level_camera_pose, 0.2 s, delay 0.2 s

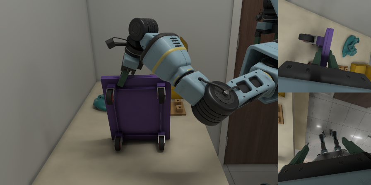R 581 261 1089, 0 100 0, 92 0 40, 110. L -77 284 793, -41 88 24, 6 -23 97, 20. Base. Camera 581, -2 39 92, 100 5 0
R645565522500600500592500540110 L481571448459588524506477597020 B500500500

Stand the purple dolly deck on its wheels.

L480571445459586529505470595000
